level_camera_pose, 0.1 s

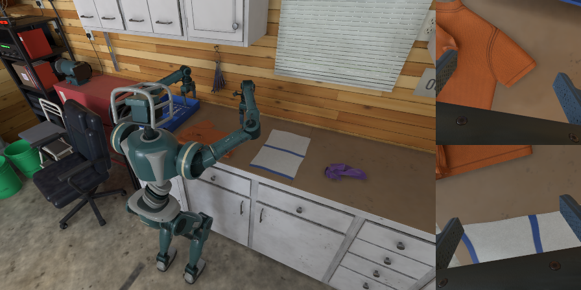R 133 779 1224, -1 100 1, 48 0 88, 110. L -234 780 1486, 2 100 -1, 47 0 88, 110. Base. Camera 984, -3 63 78, 100 5 0
R533695556499600501548500588110 L442695621502600499547500588110 B500500500

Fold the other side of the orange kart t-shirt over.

L441695621 B505501500
